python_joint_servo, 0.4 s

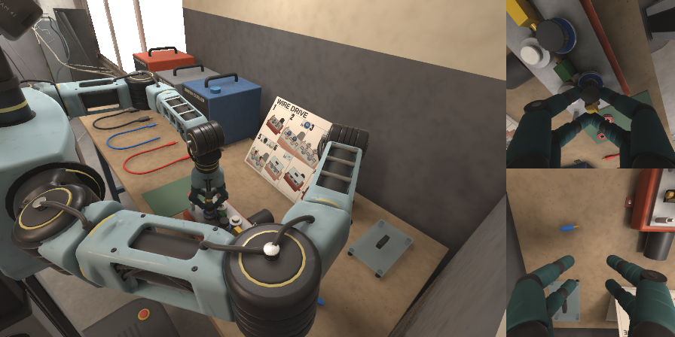R joints 106 64 -102 91 -83 92 114, 498 -364 1001, 0 1 -100, -3 100 1, 40, tips 19 -28 131, 19 28 131, -19 28 131, -19 -28 131. L joints 92 -2 -94 91 -92 93 -118, 375 -82 942, 7 12 -99, -86 51 0, 18, tips 18 17 130, 19 -17 131, -19 -5 126, -19 5 126. Torso joints 686. Base. Camera 92 -562 1456, 55 60 -58, 76 -65 6
right.servo_j([1.855, 1.120, -1.789, 1.583, -1.444, 1.606, 1.991])
right.gripper.move(0.040)
right.move_thumb(0.019, -0.028, 0.131)
right.move_index(0.019, 0.028, 0.131)
right.move_middle(-0.019, 0.028, 0.131)
right.move_ring(-0.019, -0.028, 0.131)
left.servo_j([1.603, -0.039, -1.636, 1.585, -1.610, 1.628, -2.056])
left.gripper.move(0.018)
left.move_thumb(0.018, 0.017, 0.130)
left.move_index(0.019, -0.017, 0.131)
left.move_middle(-0.019, -0.005, 0.126)
left.move_ring(-0.019, 0.005, 0.126)
torso.move(0.686)
base.move(0.000, 0.000, 0.000)

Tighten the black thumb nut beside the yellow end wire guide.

right.servo_j([1.855, 1.120, -1.788, 1.585, -1.445, 1.607, 1.992])
right.move_index(0.019, 0.029, 0.131)
left.servo_j([1.613, -0.024, -1.646, 1.617, -1.645, 1.583, -2.448])
left.gripper.move(0.003)
left.move_thumb(0.018, -0.009, 0.117)
left.move_index(0.018, 0.021, 0.106)
left.move_middle(-0.019, 0.019, 0.110)
left.move_ring(-0.019, -0.019, 0.110)
